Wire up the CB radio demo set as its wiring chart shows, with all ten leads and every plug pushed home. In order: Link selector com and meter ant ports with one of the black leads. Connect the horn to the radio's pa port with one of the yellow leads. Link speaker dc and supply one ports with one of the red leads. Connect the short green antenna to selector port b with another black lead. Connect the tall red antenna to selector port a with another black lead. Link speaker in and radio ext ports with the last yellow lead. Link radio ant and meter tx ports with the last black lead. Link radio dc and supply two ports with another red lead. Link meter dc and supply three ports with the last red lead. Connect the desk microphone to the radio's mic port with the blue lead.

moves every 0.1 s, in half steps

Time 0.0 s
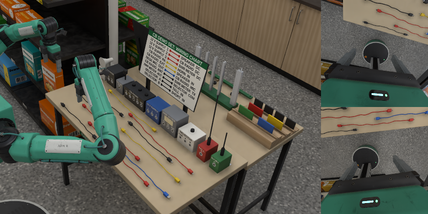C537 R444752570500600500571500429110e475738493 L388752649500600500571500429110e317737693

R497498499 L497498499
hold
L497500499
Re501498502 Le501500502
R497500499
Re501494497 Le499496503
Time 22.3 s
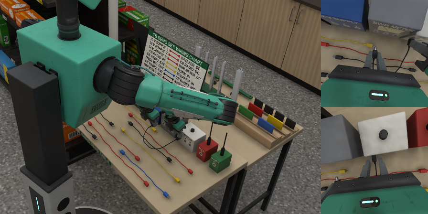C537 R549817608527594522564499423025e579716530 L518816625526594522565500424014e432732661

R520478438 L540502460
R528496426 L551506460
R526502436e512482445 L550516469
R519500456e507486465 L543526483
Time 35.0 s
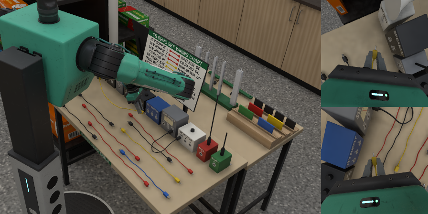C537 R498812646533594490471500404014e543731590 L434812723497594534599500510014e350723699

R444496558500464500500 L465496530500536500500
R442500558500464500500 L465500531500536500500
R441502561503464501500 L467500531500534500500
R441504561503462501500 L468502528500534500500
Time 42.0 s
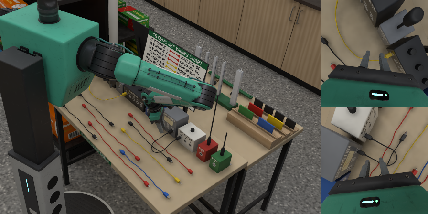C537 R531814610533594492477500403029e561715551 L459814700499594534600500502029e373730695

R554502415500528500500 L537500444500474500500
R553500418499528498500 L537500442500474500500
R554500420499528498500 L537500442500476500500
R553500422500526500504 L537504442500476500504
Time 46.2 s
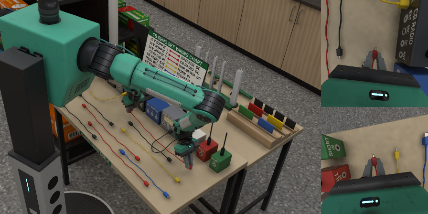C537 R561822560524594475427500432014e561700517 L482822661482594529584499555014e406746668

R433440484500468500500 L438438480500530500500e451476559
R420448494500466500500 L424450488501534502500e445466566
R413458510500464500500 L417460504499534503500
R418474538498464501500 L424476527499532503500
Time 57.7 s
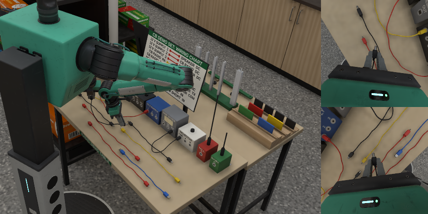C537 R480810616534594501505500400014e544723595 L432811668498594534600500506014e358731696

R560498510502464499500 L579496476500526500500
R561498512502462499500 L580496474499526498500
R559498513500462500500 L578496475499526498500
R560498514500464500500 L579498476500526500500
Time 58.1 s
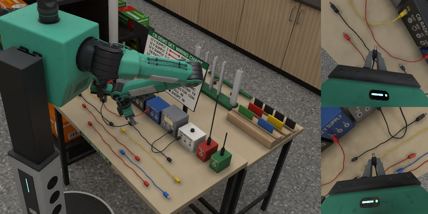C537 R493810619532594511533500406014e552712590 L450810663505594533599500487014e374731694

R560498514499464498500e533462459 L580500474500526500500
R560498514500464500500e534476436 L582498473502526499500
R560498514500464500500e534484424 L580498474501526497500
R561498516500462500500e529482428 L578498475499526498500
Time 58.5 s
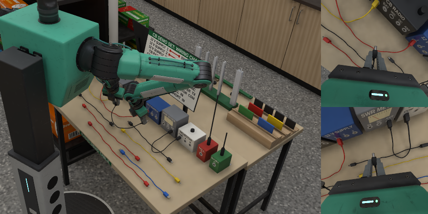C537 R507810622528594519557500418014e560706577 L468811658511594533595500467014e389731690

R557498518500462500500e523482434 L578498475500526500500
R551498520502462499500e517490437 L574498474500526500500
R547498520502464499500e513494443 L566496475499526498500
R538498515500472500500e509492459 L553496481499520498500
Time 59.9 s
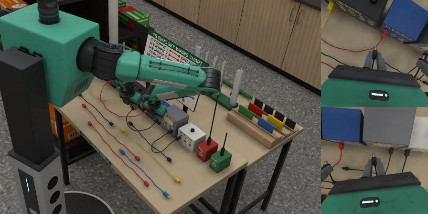C537 R523810628520594528583500444014e565702560 L490810650519594528583500444014e406729683

hold
hold
hold
B499493495
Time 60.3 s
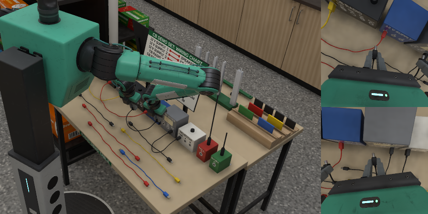C537 R523810628520594528583500444014e565702560 L490810650519594528583499444014e406729684

B496482487
L500498496 B493469478
B491458470
B489450464
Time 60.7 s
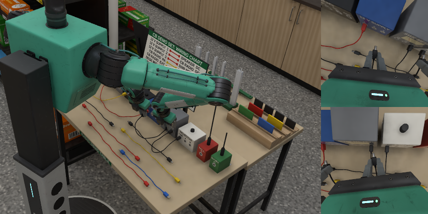C537 R538810609522594526578499438014e573702542 L507810634522594526579499438014e422729675

B487444460
B486442459
B486443459
B487447461
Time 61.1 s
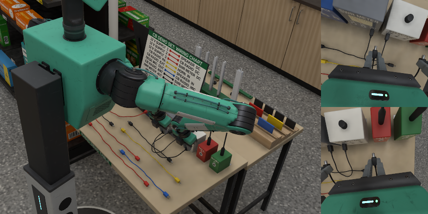C537 R561810573525594524570500429014e587702504 L534810602524594524570500429014e454729654

L494498502500500500500 B489453466
B491463473
B494474481
B498488491
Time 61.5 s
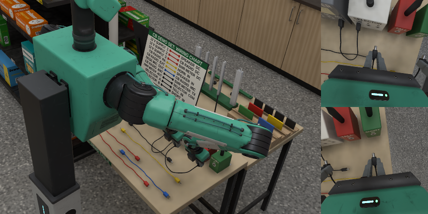C537 R572810552526594522565500424014e594702478 L547810582525594522565500424014e473729638

hold
hold
hold
hold
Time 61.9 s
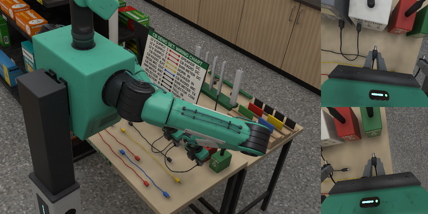C537 R572810553527594522565499424014e594702477 L546811584526594522565500424014e474729638

hold
hold
hold
hold
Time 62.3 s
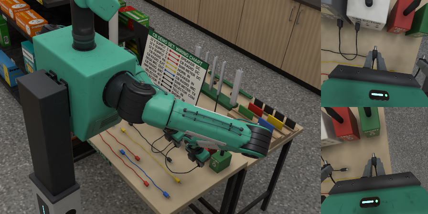C537 R572810552526594522565500424014e594702476 L547811583526594522565500424014e474729637

hold
hold
R513518510 L513518510
R526540522 L526538522
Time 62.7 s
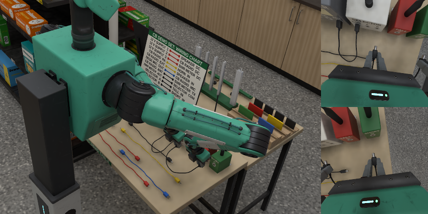C537 R574813554527594522565499424014e594703477 L548813584525594522565500424014e475729637

R537556532 L537554532
R541560537 L541556537
R528544527 L528540527
R512520514 L512518513501502497500
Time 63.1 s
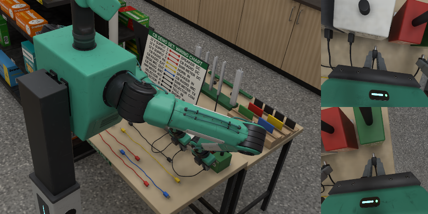C537 R582824560526594522565499424014e593708485 L556824591525594522565500424014e476733632

R502504504 L502504504
hold
hold
hold
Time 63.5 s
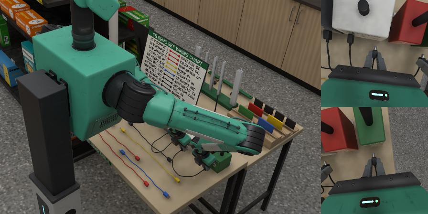C537 R582824560527594522565500424014e593709486 L556824591526594522565500424014e476733632

hold
hold
hold
L499496498
R497498499
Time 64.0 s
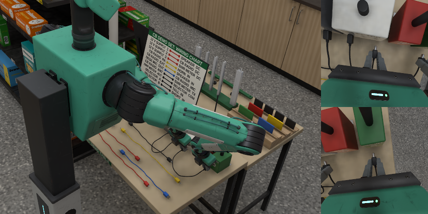C537 R582824561526594522565500424014e593709486 L556824591526594522565500424014e476733632

hold
hold
hold
R506498500 L500500511
R514496498 L506500519
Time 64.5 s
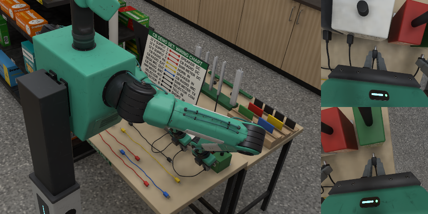C537 R583824560527594522565500424014e593709486 L557824592526594522565500424014e476733632

R514496503 L504498516
R510498509 L500498506
R512498513 L504498505
R514496514 L511498511
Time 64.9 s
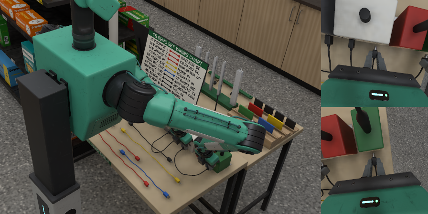C537 R586824562526594522565500424014e594708487 L558824594526594522565500424014e476732632

R515498515 L515496515
R518498517 L516498517
R520498518e502492521 L517498521
R521500520502500499500 L519498520
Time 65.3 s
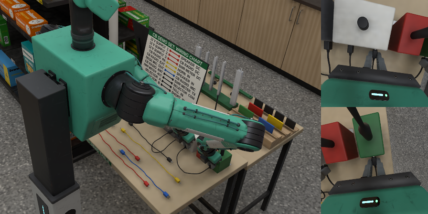C537 R589824564525594521565500424014e594707489 L561824596525594521564500424014e477732631

R520500518 L519498520
hold
R507500506 L503498507
R499500498 L496498500
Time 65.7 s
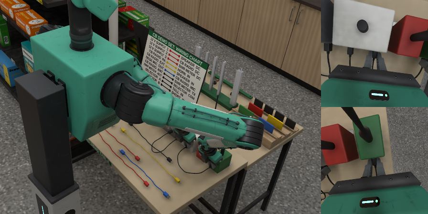C537 R589824565525594521565500424014e594707490 L562824597525594521565500424014e478731630

R497500497 L493498499
hold
hold
hold
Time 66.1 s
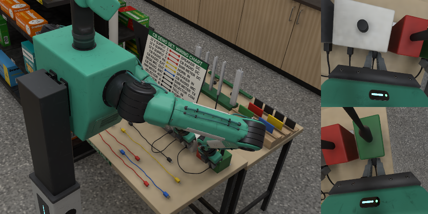C537 R589824565526594522565500424014e594707489 L562824597526594522564500424014e477731631

R498500501500500500514 L494498500502498499515
R498500501500500500511 L494496500502498499511
L496496500
R497498499 L498498501500500500500
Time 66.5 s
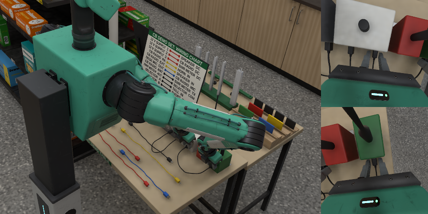C537 R589825565526594522565500424025e594707489 L561824597526594523565500424025e477731631

R497484497 L495486498
R493460494 L491460495
R488448492500504500500 L484448498500496500500
R484452487499514498500 L473454502500486500500
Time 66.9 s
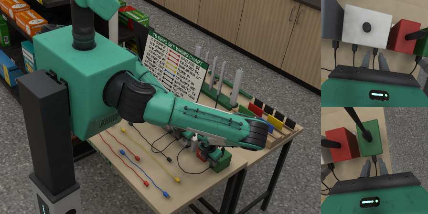C537 R588817563526594522563501422025e595703486 L559817596526594523567500426025e477728635

R473464487499524498500 L456466514500478500500e479498528
R465476493500530500500 L439476531500470500500e463504537
R458486502500534500500 L429488542500466500500
R456494509500536500500 L428496545500464500500
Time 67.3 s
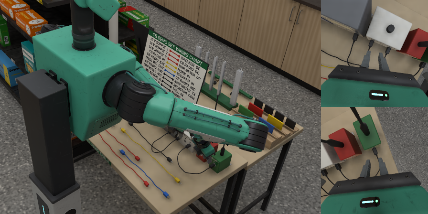C537 R581812562531594515543500410025e594705485 L546812603520594528582500443025e470728643

R457500511500538500500e494524539 L428502547500464500500
R456502509500538500500 L429502548500464500500
R457502511500536500504 L429502548501466502504
R457502511500536500500 L428502547501466502500
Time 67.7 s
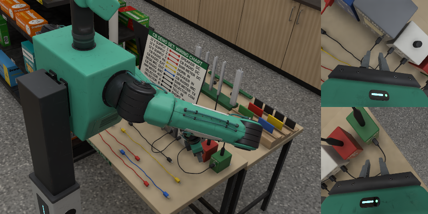C537 R572813565534594506516500401029e593710493 L531813614512594533594500466025e459730650

R456502514500536500500 L430502546500464500500
R454502514498536501500 L430502546500464500500
R454502514500536500500 L433502547500464500503
R454502514500536500500 L433502547500464500500
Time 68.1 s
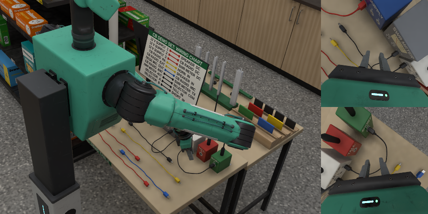C537 R562814568534594496489500401029e590717501 L517814624503594534600500493028e447730657

R457502516499536498500 L436502544500466500500
R455500516499536498500 L435502542500466500500
R455502516500536500500 L437502541500464500500
R453506517500536500500 L438506543501464502505e444506512
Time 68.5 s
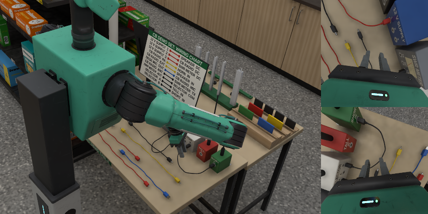C537 R553815572532594487462500408029e585724509 L503814633494594534598500520028e434731661

R454510519500536500500 L439510540501466502500
R454516519500536500500 L440516538500466500500
R456520520500536500500 L446518533500464500497
R458522519500536500500 L452522526500464500500
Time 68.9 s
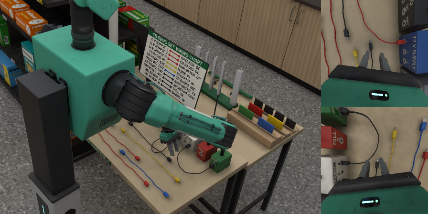C537 R543819576527594478438500422029e578732516 L491818641485594530589500545030e423732663

R466522516500534500500 L463522520500468500500
R473520513502532499500 L471520514500470500500
R481514508502524499500 L483512507502478499500
R491504504 L492504501
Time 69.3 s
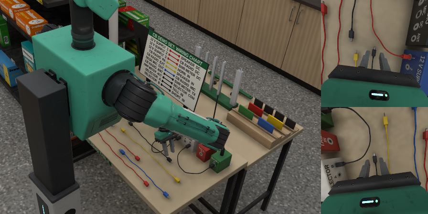C537 R538823579522594474423500436029e573738520 L486822644480594527579500561030e418734662

L497500499500498500500
hold
hold
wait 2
R502500495 L501498497
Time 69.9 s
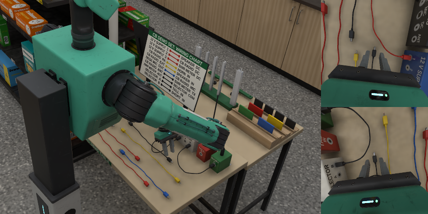C537 R538822579522594474423500436029e573738520 L486822644479594527579500561030e418734662

L503498497
hold
hold
hold
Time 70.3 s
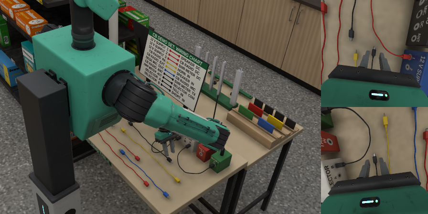C537 R539823579522594474423500436029e573738520 L486822644479594527579500561030e418734662

R498520501500504500497 L500520496500496500496
R498540501500506500500 L502542495501492502500
R497544499 L500546496
R500534500 L501534497
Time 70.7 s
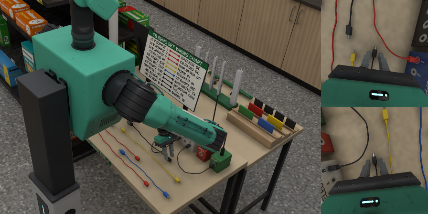C537 R538830579521594473422500438026e570741521 L487831644477594526577501564026e421738659

R497520499 L499518498
hold
hold
R501498497500500500474 L499498498499500498474
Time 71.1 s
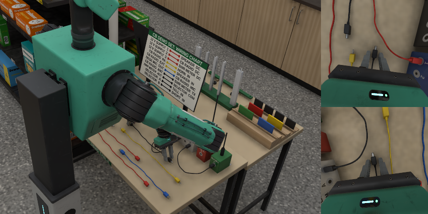C537 R538832579521594473422500438026e569742521 L487832644478594526577500564026e421739659

hold
R500498500
hold
R499496498 L499496498
R499482498 L499482498
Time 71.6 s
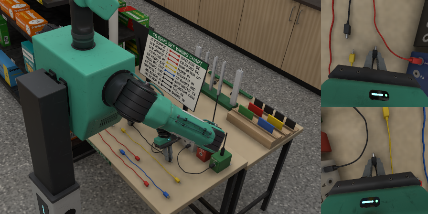C537 R538832579521594473422500438014e569742521 L487832644478594526577500564014e421739659

R499468498500498500500 L498468496
R494458491500490500500 L493458494502510499500
R489454485502478499500 L487454490502522499500
R486448477502468499500 L485448478502530499500
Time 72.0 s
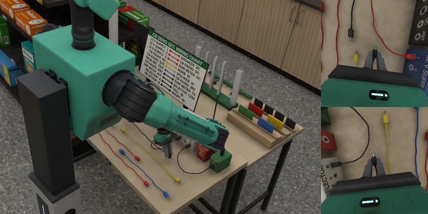C537 R537824578524594476427501431014e573738520 L486824643481594528582499557014e418735662

R483446470502464499500 L485446469502534499500
R488448466501462497500 L494448459502536499500
R499456461499464498500 L508456451500536500500
R516470465500464500500 L531468449502538499500
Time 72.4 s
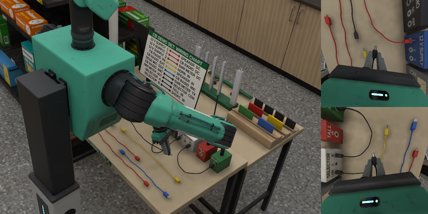C537 R535813571531594484449502414014e579732516 L485813635491594533594498533014e417730665

R532484472502462499500 L551482449502536499500
R541494479502462499500 L566492449499536498500
R541498485502462499500 L569498452499536498500
R539500490502462499500 L571502452499538498500
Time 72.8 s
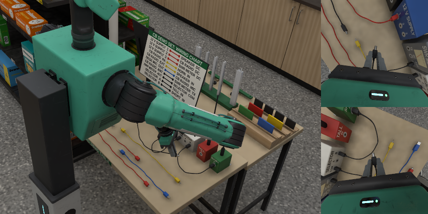C537 R543811567534594495476503403014e585724509 L498811624501594535600497506014e430731662

R539502495502462499500 L571502452501538497500
R539504495503462501500 L573502451500538496500
R540502497503462501500 L575502450498536496500
R538502497503464501500 L575502452499536498500
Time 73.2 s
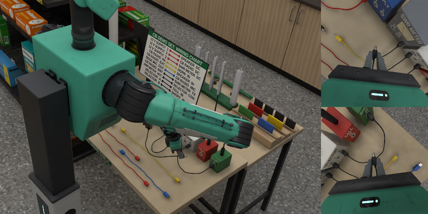C537 R552812566533594506505505400014e589717502 L514812614512594533597495478014e444732657

R539504499502464499500 L575504452499536498500
R538508504502462499500 L575508456498536496500
R538510508503462501500 L577514460497538497500
R535518516503462501500 L575520467497538499500
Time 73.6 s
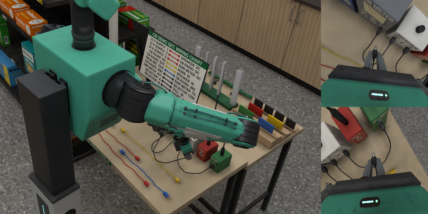C537 R561814567530594517532506406014e592711496 L531815604521594527588494452014e457731650

R531526524503462501500 L573526472499538498500
R524532531503462501500e502490521 L564530478498536496500
R517530536503464501500 L552530485498534496500
R509526533502472499500 L539526495499528498500
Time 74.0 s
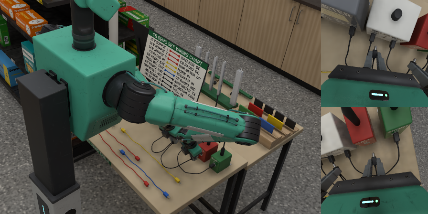C537 R567821573523594526558509419014e593709499 L546821599529594520571493430014e466731644

R505520524500482500500e495512513 L525520498497520499500
R503510512500492500500 L511510500
R499502503
hold
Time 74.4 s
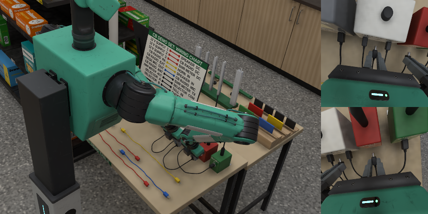C537 R568824576521594528564509424014e592711501 L550824599531594516565492424014e468731642

hold
hold
hold
R496498502 L496498500
R494498502 L494500500
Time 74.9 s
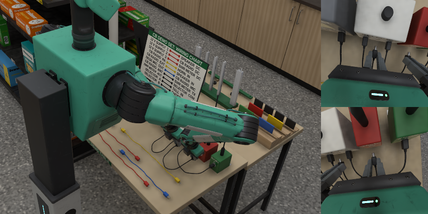C537 R568824577521594528564509424014e592711501 L549824599531594516565492425014e467731642

L494500502
L496498502
hold
hold
R507498506500498500500 L510496504502502499500
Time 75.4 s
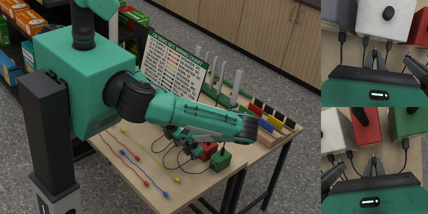C537 R568824577521594528564509424014e592711501 L549824599531594516565492425014e467731643

R516498513 L521496509
R519496516 L521498513
R517498515 L518498517499500498500
R517498515502500499500 L516498517
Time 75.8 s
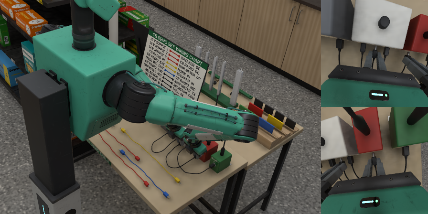C537 R572824580520594528565509424014e592710503 L554824602531594517564492424014e469730641

R518496517 L516496517
R519496520 L518498518
R519498520 L521498520
R519498520 L520498518
